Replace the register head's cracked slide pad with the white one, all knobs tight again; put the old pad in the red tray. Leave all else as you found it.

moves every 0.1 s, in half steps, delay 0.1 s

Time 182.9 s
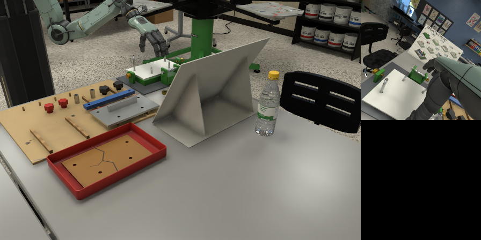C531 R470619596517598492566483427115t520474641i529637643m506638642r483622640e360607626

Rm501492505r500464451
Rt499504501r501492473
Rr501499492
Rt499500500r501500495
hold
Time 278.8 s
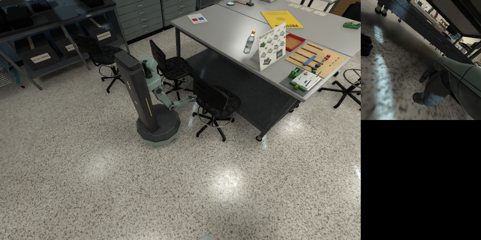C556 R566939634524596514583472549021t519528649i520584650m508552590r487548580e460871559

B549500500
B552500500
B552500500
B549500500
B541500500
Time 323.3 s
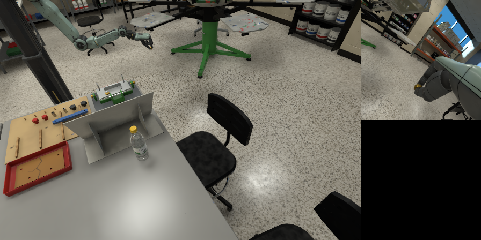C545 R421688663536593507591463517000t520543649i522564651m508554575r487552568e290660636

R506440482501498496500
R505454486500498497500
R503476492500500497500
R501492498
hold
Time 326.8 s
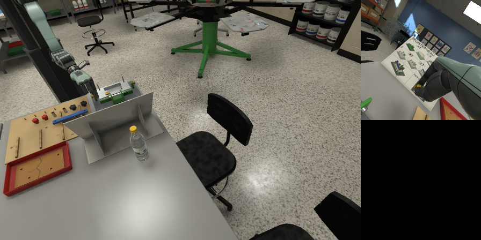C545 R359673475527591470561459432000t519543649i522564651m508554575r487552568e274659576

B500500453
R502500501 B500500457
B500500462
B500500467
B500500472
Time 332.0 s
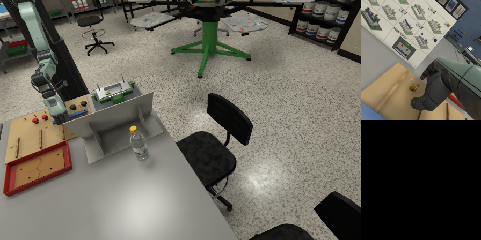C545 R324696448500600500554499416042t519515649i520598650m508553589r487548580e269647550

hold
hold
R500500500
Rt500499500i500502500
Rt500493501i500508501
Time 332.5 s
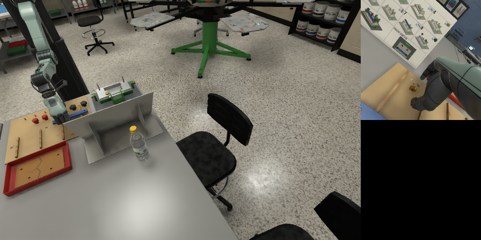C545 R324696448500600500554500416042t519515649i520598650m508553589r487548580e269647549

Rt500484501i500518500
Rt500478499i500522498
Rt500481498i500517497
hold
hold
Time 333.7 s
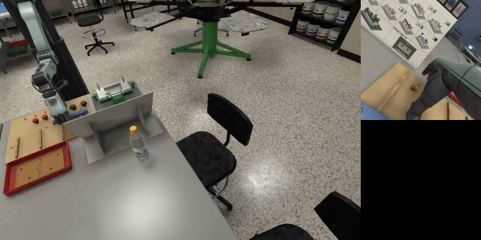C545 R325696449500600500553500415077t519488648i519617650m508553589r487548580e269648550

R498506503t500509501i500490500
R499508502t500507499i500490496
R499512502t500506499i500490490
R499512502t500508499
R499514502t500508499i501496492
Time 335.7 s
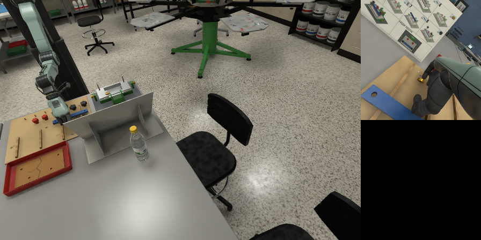C545 R321704455500600500552500415034t521519634i521593635m508553590r486548580e266653557

R505484494
R506486489t501502497i501498497
R506490482t501505495i501495496
R507492478t501505496
R504496485i501496499
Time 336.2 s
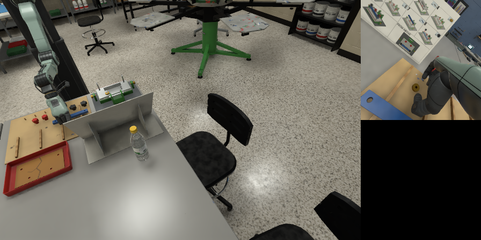C545 R322701452500600500552500415030t521522631i522590632m508553590r486548580e267651554

Rt501502499i501497499
hold
Rt501502500
Rt500501500i500499500
Rt500503499i500496499m500500497r500500498
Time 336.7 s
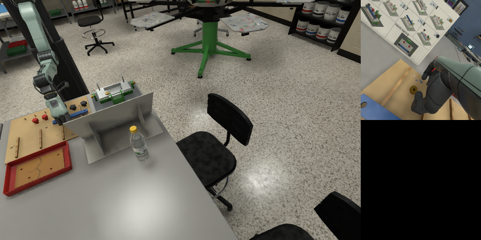C545 R323700451500600500552500415024t522526629i523586630m508553590r486548580e268649552

Rt499500500i499500500m500499500r501500500
Rt500500501m500500501r500500501
Rt500500501r500500501
hold
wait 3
R498500499
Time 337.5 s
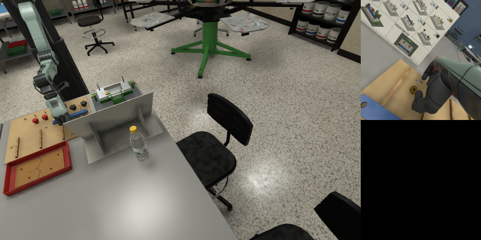C545 R323700451500600500552500415022t522528629i522585630m508553590r487548580e268649552

hold
hold
hold
R500516497
R501532496500500503500
R500540497
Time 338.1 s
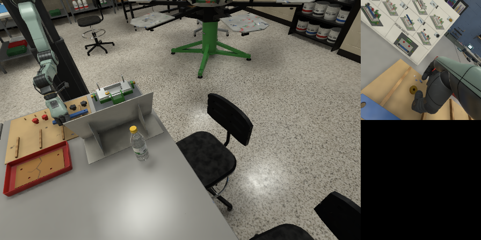C545 R323701450500600500552500415022t522528629i522585630m508553590r487548580e268649552

R501540498500500500500
R500534500
R500522500
R499510502
hold
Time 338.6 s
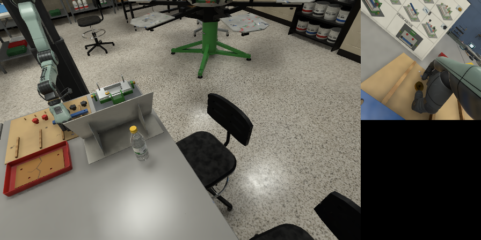C545 R323711450499600500552501415022t522528629i522585630m508553590r487548580e268649551

R500500500
hold
hold
R500502500
hold
R500502500
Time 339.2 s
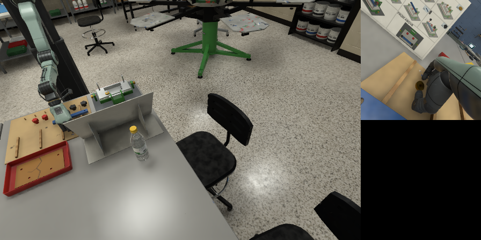C545 R323712450499600500552501415022t522528629i522585630m508553590r487548580e268649551

R500504500
hold
R500504500
hold
R502506501i500500501
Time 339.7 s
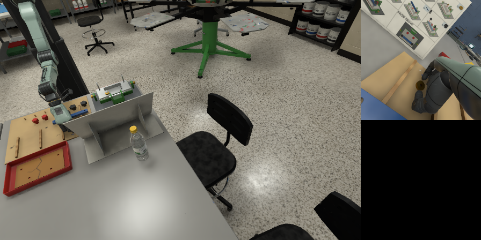C545 R323712450500600500552500415022t522528629i522585630m508553590r487548580e268649551

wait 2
Rt500502500i500499501
Rt500505500i500496501
hold
Ri501495501
R498504503t500502500i501495501
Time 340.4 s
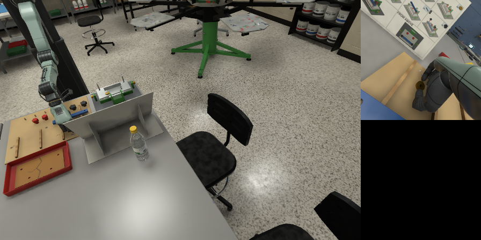C545 R323712449500600500552500415016t522532629i523581630m508553590r487548580e268649551

hold
Rt500502499i500495500
Rt500503499i500495500
Rt500499500i499500500
Rt500501499i500499499m500500498r500500499
Rt500502499i500498499m500499496r500500496
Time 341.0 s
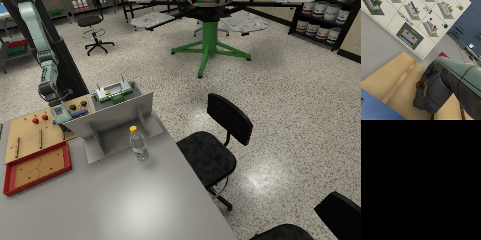C545 R323712450500600500552500415012t522533629i524576630m508553589r487548580e268649551

hold
Rt500503499i500496499m500500496r500500496
R500500500m500500496r500500497
R500494500m500500496r500500497
R500488500m500500496r500500497
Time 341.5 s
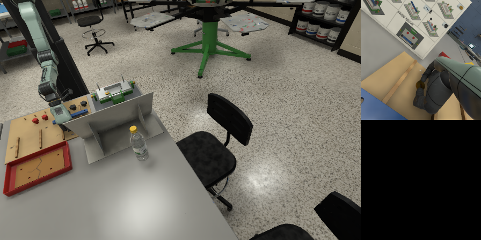C545 R323712450499600500552501415010t522535628i524575630m508552583r487548574e268649551

R500484500
R500482500m500501497r500501497
R500480500
R500480500
R500476500i501496499m500500499r500502499
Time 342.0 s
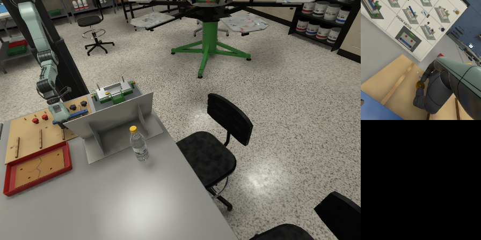C545 R323707450499600500552500415010t522535629i524575630m508553578r487549570e268649552

R502468501
R509464512
R518462526
R532466543500498500500
R544472557500496500500
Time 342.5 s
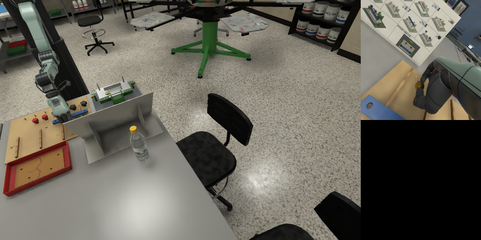C545 R325699454500600500552500415010t522535629i524575630m508553578r487551569e269650554

R555478573500494500500
R560482582502492501500
R563484585502492501500
R566484584501492498500
R565486586501492498500
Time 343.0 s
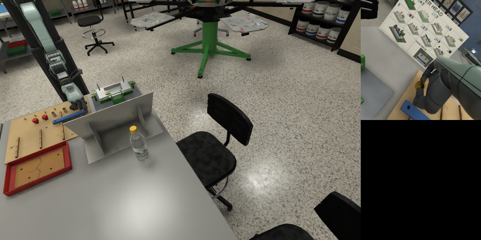C545 R343692478500600499558499419010t522535629i524575630m508553578r487551569e273656567

R563484585502492501500
R565484586502492501500
R565484586503494500500
R565486586503494500500
R565488586501492498500
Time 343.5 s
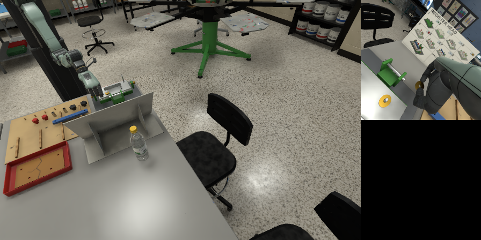C545 R359689499500600500563500422010t522535629i524575630m508553578r487551569e276658575

R565490586501492498500
R563492585500492500500
R560494580
R553502569
R541516555503498500500
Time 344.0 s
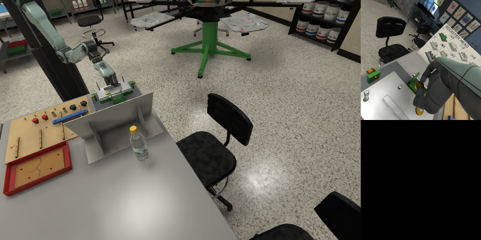C545 R376687522500600499567500426010t522535629i524575630m508553578r487551569e282658583

R528528539t500503499i500495498
R514534518
R504534505
R500522500
hold
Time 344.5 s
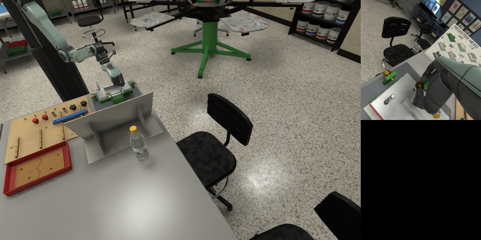C545 R381694530499600500568501426010t522535629i524574630m508553578r487551569e284658586

hold
hold
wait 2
R500500497510500503500
R499502494522500504500
R501502493526500505500
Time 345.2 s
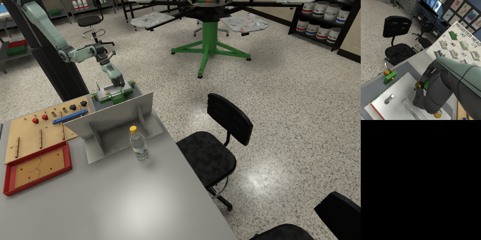C545 R381695529499600506568505427010t522535629i524574630m508553578r487551569e284658585

R501502496526500505500
R501502496525500507500
R498502496523500506500
R500500497515500504500
hold
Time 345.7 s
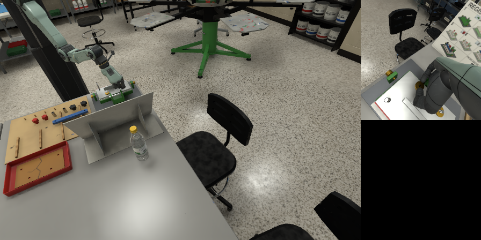C545 R381696529493596529567526430010t522535629i524574630m508553578r487551569e290652577

R500498500
hold
hold
hold
hold
hold
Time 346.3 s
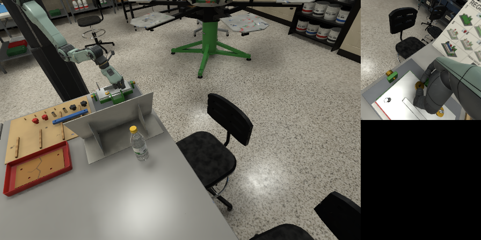C545 R381695529493595529567526430010t522535629i524574630m508553578r487551569e291652576

hold
R502500501
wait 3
R500502500
R500504500
R499506502
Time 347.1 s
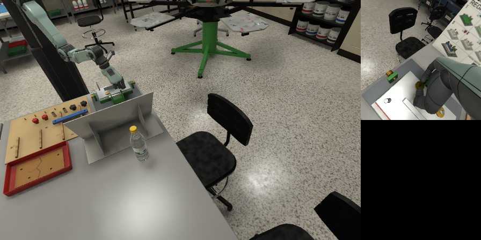C545 R381696529493595529567526430010t522535629i524574630m508553578r487551569e291652576

R499506502
R500504500
R500504500
R500506500
R500506500
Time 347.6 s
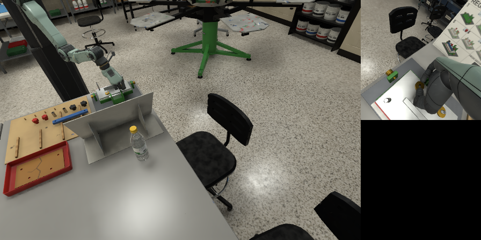C545 R381697529493595529567527430010t522535629i524574630m508553578r487551569e291652576

R500506500
R500508500
hold
hold
hold
hold
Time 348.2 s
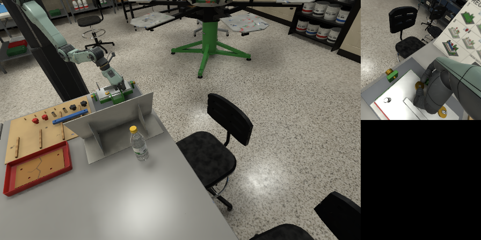C545 R381698529493596529567526430009t522535629i524574630m508553577r487551569e291652577

hold
R500500500500500500500
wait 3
R501502498t500502499i500497499
R501502498503500500500t500501500i500499500
Rt500499500i500501500
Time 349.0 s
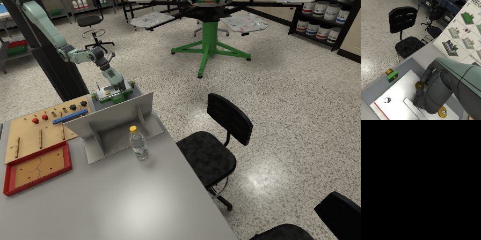C545 R381698529493596528567525430009t522535629i524574630m508553577r487551569e290652577

hold
Rt500498500i500502500
Rt500498500
Rt500496500i499504500
R501498498t500495500i499507500m500500503r500498504
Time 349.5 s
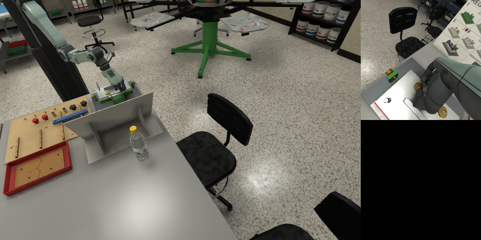C545 R381698529494595529567526430013t522533629i524577631m508553577r487551569e290652577

R501494498t500497500m500500510r500498507
R501490498m500501509r500498508
R501484498m499501509r500499506
R501480496499500502500t500501500m499501508
R500470500490504500500m500501507
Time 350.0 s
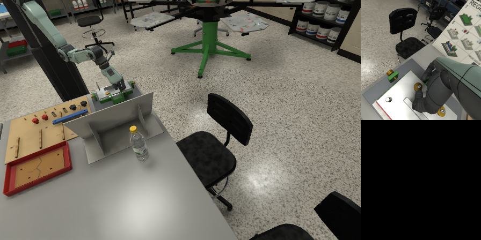C545 R381696530494596529567526430020t522529629i523583631m508552588r487548578e290652577

R498458506480508497500m500501502r500500501
R496452512475510496500m500500499
R493452512472512496500m500500498
R495454509474510495500
R498462506478508496500m500500499
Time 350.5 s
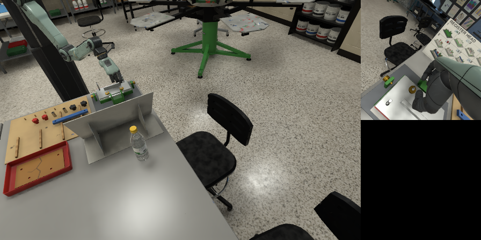C545 R380684530499600509561508421019t522530629i523583631m508553590r487548580e288655583

R499478502487506500500
R500494503
hold
hold
hold
Rt501497504i500504506m500500505
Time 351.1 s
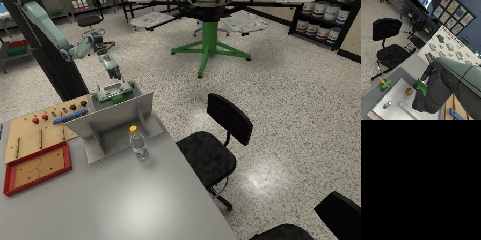C545 R380680531500600501558501419019t522530629i523583631m508553590r487548580e288656586

Rt501486515i501517517m499506527
Rt500472519i503531518m498526548
Rt497464512i504530510m498563550
Rt498474503i507521501m500556529
Rt498488499m503543508
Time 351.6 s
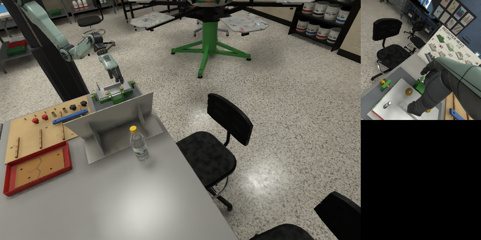C545 R380680531500600501558501419104t521492649i527622650m506607650r487548580e288656586

Rt499495499
hold
R497500498t500502500i501499500m501498499
R480500490t500506501i501495500m500493499
R459500478500498500500t500509501i500493500m500491500
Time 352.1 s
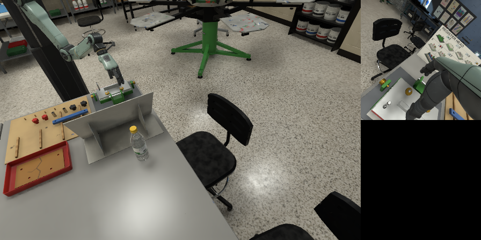C545 R380680530500600501558501419113t520489648i531621651m508622650r487548580e287657586

R435500467500494500500t500510501i500494499m500490501
R416502458500490500500t500511500i500495498m500490500
R407502453500486500500t500511500i500494499m500489500
R404502451500486500500t500510500i500493500m500489500
R404504451500488500500t500510500i500491500m500489500
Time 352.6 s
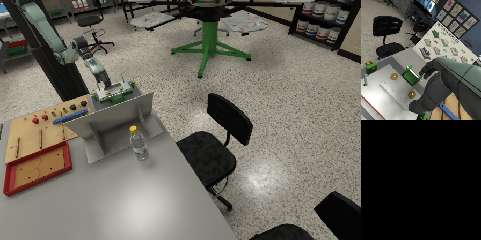C545 R359680519500600500565500424082t520506649i530609650m508606650r487548580e275661585

R404506451500488500500t500510500i500490500m500490500
R404508451500486500500t500509500i500489500m500490500
R404508451500486503500t500509500i500489500m500495500
R404510451500488503500t500502500i500495500m500495500
R404510451500488500500t500502500i500496500
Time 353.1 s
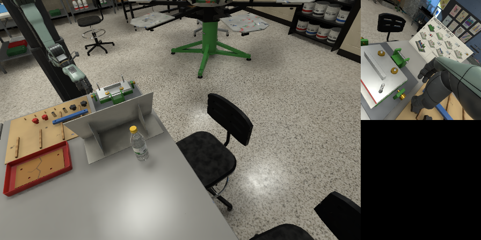C545 R332682506500600501574500433052t520521649i530592650m508591650r487548580e262664584

R404510451500488500500t500499500i500499500m500499500
R404510451499488502500t500504499i500497499m500499499r500500499
R404510451499488502500t500501500i500498500m500499500r499500500
R404512451500488503500t500501500i500499500r500500501
R405510449500488503500t500504500i500498500m500498500r500500499
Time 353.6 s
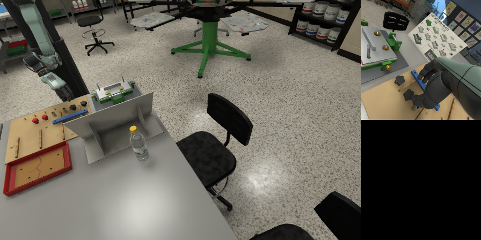C545 R305685492501600500582499443047t520522649i530589650m508588650r486548579e254665579

R405508449499486502500t500502500i501500500m500501500r501500500
R404510451500486500500m500501500
R404510451500488500500i500501500r500500501
R404510451499490502500
R407510453500490503500
